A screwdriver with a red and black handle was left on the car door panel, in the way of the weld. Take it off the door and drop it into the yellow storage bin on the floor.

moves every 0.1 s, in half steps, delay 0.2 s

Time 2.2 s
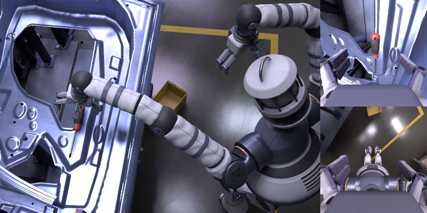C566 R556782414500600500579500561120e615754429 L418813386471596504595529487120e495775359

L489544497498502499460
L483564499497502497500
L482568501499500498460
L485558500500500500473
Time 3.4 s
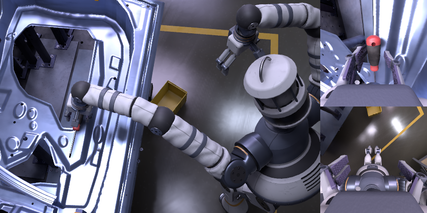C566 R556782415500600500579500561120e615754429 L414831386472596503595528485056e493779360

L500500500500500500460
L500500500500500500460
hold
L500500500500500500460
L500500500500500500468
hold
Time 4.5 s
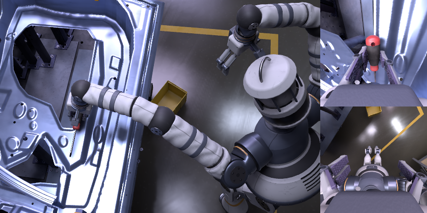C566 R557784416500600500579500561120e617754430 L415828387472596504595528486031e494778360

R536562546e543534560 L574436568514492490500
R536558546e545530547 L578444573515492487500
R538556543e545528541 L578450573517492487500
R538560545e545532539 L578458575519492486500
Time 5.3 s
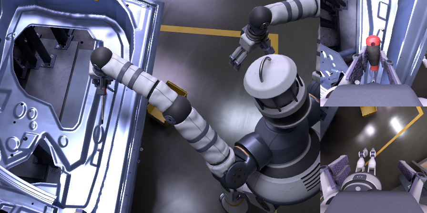C566 R571809433500600500579500561120e635766451 L442805412483596521599517501031e506768365

R533556542e540538524 L579468577521490486500
R527546536 L580472579518490484500
R521538529 L580484581518490484500
R512524519 L581500584520488482500
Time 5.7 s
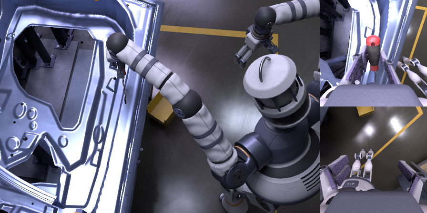C566 R579821443500600500579500561120e644774457 L458797428490594533599507511031e514764368

R507510508 L586508587519486480500
L589518582517486480500
R499500498 L590526580517486478500
L587534575517486478500
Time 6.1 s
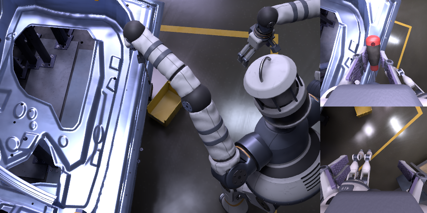C566 R582827447500600500579500561120e648778458 L475796444498590544598493519031e521764372

L584544571514484477500
L579558562512484476500e541502519
L572572554512484476500e529504514
L563586544510486476500e506504505
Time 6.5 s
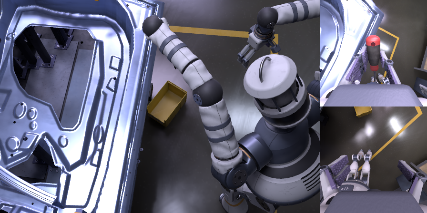C566 R582827447500600500579500561120e648778458 L493803460505584554593477528031e529763376

L557598537506486477500e487510506
L552600535506484477500
L549608533506482477500e478522519
L545612533506478477500e478530523
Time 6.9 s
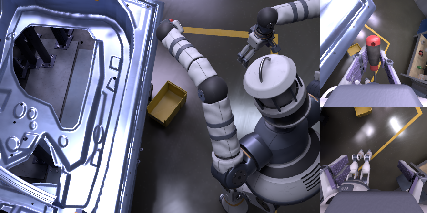C566 R582827447500600500579500561120e648778458 L506819470513579560585460535031e532764378

L534610532506472479500
L522608525504468480500
L511596517504464484500
L501588512502462487500
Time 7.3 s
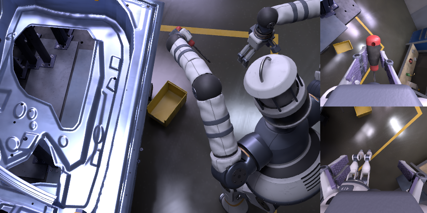C566 R582827447500600500579500561120e648778458 L515842477515574565571446545031e528770383

L493584511503460489500
L484578509502460491500
L478572509500460494500
L473568508500460494500
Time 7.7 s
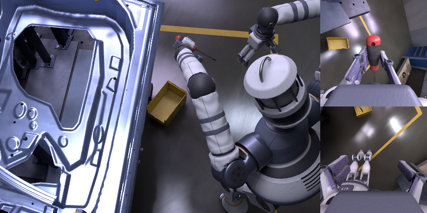C566 R582827447500600500579500561120e648777458 L516860481504572570552439560031e524779388

L470566503501460496500e482550518
L466560499499460498500e488548516
L464556498499462498500
L468538503499466498500e502538514
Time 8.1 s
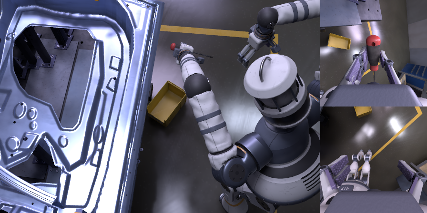C566 R582827447500600500579500561120e648778458 L511874483488571569531436571031e522788392

L474542497498472499500e498540513
L481522499498482501500e495526506
Le494512502
L498500501500498500500
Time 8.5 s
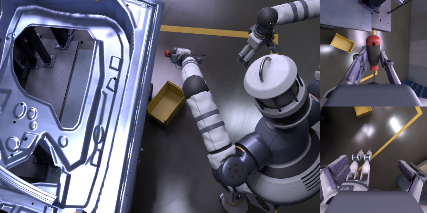C566 R582827447500600500579500561120e647778458 L505883483474572564512437577031e521797395

hold
L499496502
hold
R500504500 L499504498
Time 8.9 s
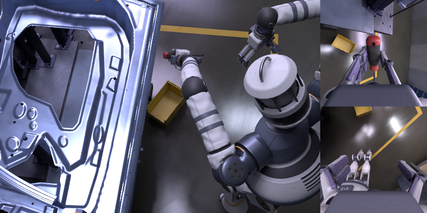C566 R582827447500600500579500561120e648777458 L504885483471573562509437577031e520799396

R499510502e498504501 L499512498499500498500e494508502
R497518503e497506497 L498522499e490516503
R498524501498500499500e497512497 L499530498e487522506
R498530501e499520498 L499532498500500500500e487526506
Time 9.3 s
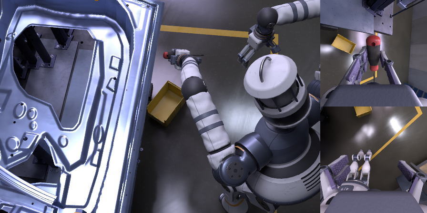C566 R582828447500600500579500561120e648778458 L503885483471573562509437577031e520799396

R500534500e499526498 L500534500e487530506
R500540500e500534500 L500542500e487536506
R500544500e499542504 L501546502e487542506
R500550500e497552511 L499548502500500500500e487546506
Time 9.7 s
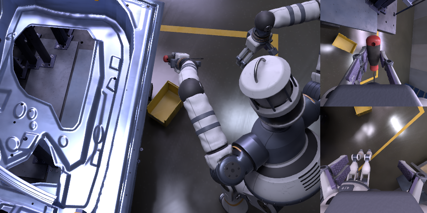C566 R581835447501600499579500561120e647781458 L503893482472573562509438578031e517805397

R500552500e495560518 L500550500e487546506
R500544500e494558516 L500544500e488540503
R502542499e496556514 L498538501e490538503
R502542499e496556514 L500540500e490540503
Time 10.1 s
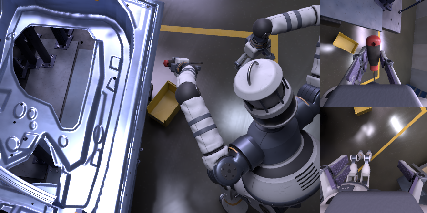C566 R581845447500600499579500561120e647792460 L503903482472574562509438578031e515814398

R500542500e495554512 L501540502e492540502
R498544501e493552512 L501542502e493540504
R500540500e495548510 L500540500e492538502
R500542500e495548510 L500540500e492538502
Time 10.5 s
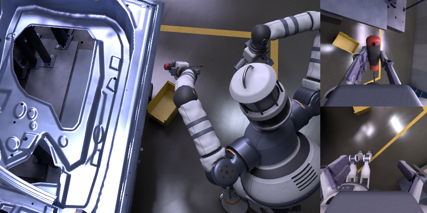C566 R581853447500600499579500561120e646803463 L503912482472573562509438578031e513822399

R500542500e497550509 L500540500e492540502
R500544500e495552512 L498544501e493542504
R500542500e497548511 L498544501e493540504
R500538500e497544509 L500538500e493536504
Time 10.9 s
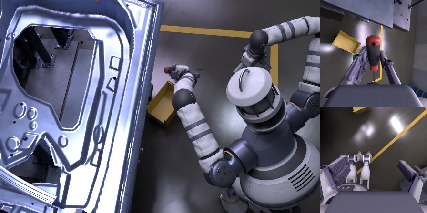C566 R581862447501600499579500561120e645813465 L503920482472573562509438578031e512830399

R500538500e495546510 L500538500e492536502
R500540500e495546510 L500540500e493538504
R500544500e495548510 L500542500e491540505
R500544500e495550510 L501542502e491540505
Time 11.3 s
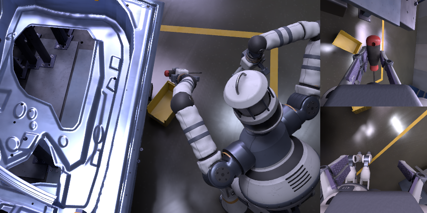C566 R581870447500600499579500561120e645823467 L503928482472573562509438578031e510838400

R500546500e493554512 L500546500e491544505
R500546500e491554513 L500546500e489544505
R500544500e491552513 L498542501e489542505
R500542500e491552513 L498542501e491540505
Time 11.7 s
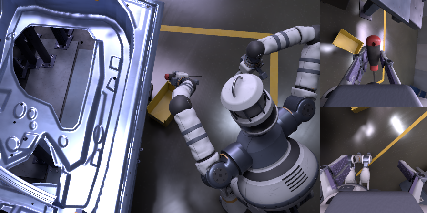C566 R581879447500600499579500561120e644833469 L503938482472573562509438578031e509847401

R498544501e492554515 L500544500e490542507
R498546501e492554515 L500546500e490544507
R500544500e491554513 L501544502e490542507
R500544500e490556515 L501542502e490542507
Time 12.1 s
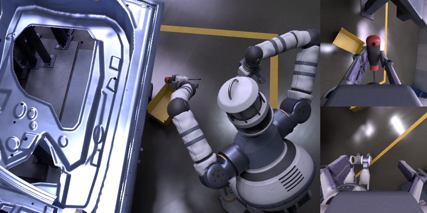C566 R581888447500600499579500561120e642844472 L503946482472573562509438578031e506855402

R500542500e490554515 L500542500e489540505
R498540501e489550514 L498538501e489538505
R500540500e489552514 L500540500e489540505
R501542502e489554514 L500542500e490540507
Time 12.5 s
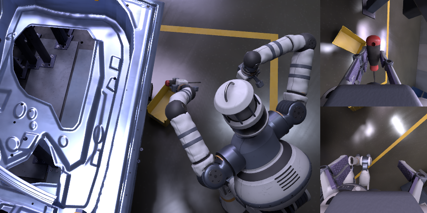C566 R581897447500600499579500561120e640855475 L503955483472573562509438578031e504863404

R500540500e489554514 L501540502e490540507
R500542500e487556514 L500540500e489540505
R500546500e486558517 L500544500e487544506
R502544499e487552514 L500542500e490542507
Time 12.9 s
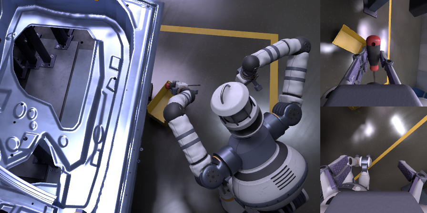C566 R581905447500600499579500561120e638866478 L503964483472573562509438578031e502871405

R501540498500500500500e491546511 L500538500e492538507
R501540498e491544511 L500536500502500501500e492538507
R500536500e492540509 L500534500e492536507
R500536500500500500500e494536508 L500534500e493534506
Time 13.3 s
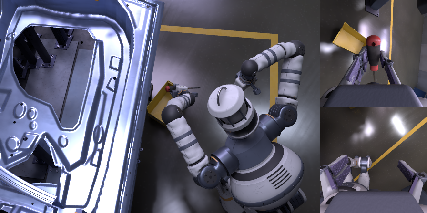C566 R581914447500600500579500561120e636877481 L503972482472573562509438578031e500880406

R500534500e497532505 L498532501e493532504
R502530499e497528503 L499528502e495528504
R502522499e499520502 L500522500e497522503
R499516498500500500500e500510500 L502516499e497514503
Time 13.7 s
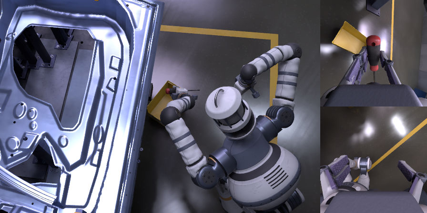C566 R581922447500600500579500561120e635884482 L503979483471573563509437577031e498887407

R500510500e500504500 L501510498
R500506500
L500502500
hold
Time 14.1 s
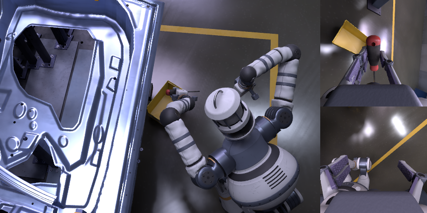C566 R581925447500600500579500561120e635887483 L503983483471573563509437577031e498890408

hold
hold
L490510501503492495500
L480522504503484491500
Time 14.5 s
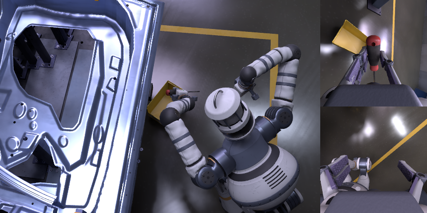C566 R581925447500600500579500561120e635887483 L503983483471573563509437577031e498890408

L471536507506478486500
L467546510508474483500
L464556511509472483500
R500500500 L464562513509472483500
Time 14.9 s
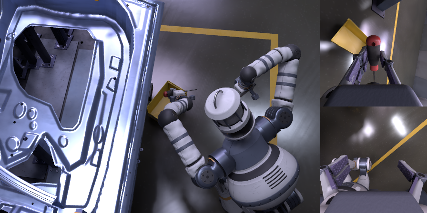C566 R581925447500600500579500561120e635887483 L499988484469573561495435576031e495895408

L465570515509472483500
L467580514507472481500
L469590513508474483500
L470594513508476485500
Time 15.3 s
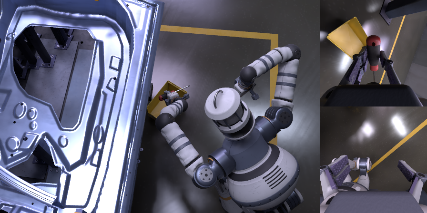C566 R581925447500600500579500561120e635887483 L491999486466574559473433569031e492909409

L478592509505482490500
L485586505504488493500
L494574502503494497500
L498562501
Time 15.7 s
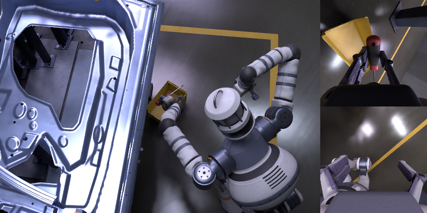C566 R581925447500600500579500561120e635887483 L485999489464575556456434561031e494928410

L501546502502500499500
L501536502
L500520500
hold
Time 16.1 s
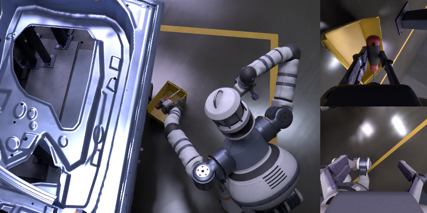C566 R581925447500600500579500561120e635887483 L485999489464575556454434559031e500941410

hold
hold
L501500502500498500527
hold
L500500500
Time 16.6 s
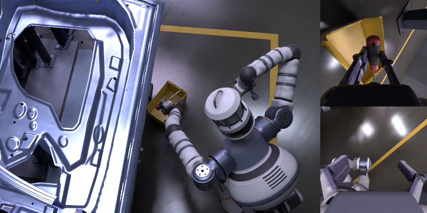C566 R581925447500600500579500561120e635887483 L485999489464574556454433559031e502944409

hold
hold
hold
L502496499
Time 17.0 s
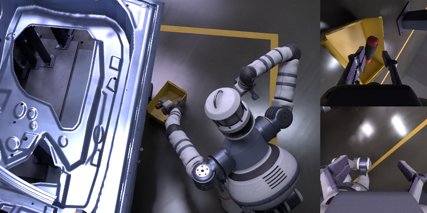C566 R581925447500600500579500561120e635887483 L485999489463574556454433558057e502944409

L504482493
L508462485
L513446480
L516438477
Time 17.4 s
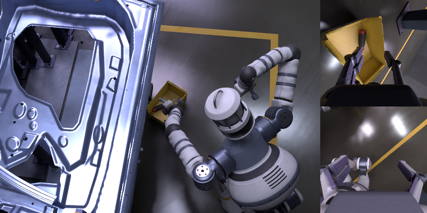C566 R581925447500600500579500561120e635887483 L485999488464574556454433558058e501942409

L516444477
L513458481499500498500
L507476489
L503490497
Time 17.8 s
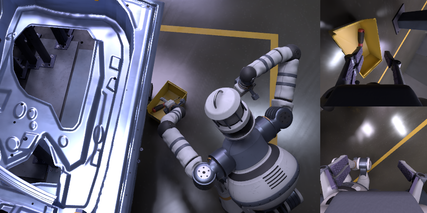C566 R581925447500600500579500561120e635887483 L488999484464574556454433558058e493929409

hold
hold
hold
hold
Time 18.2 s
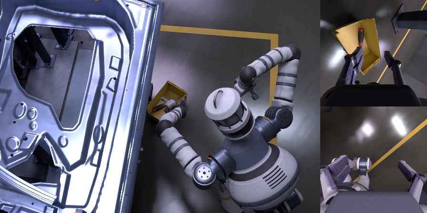C566 R581925447500600500579500561120e635887483 L489999483464574556453433558058e491926408

hold
hold
hold
hold
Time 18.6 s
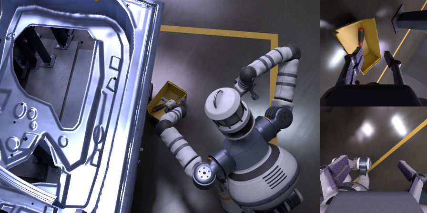C566 R581925447500600500579500561120e635887483 L489999483464575556453434558058e491926408

hold
hold
hold
hold
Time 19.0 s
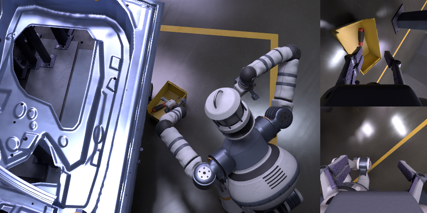C566 R581925447500600500579500561120e635887483 L489999483464575556453434558058e491926408

done
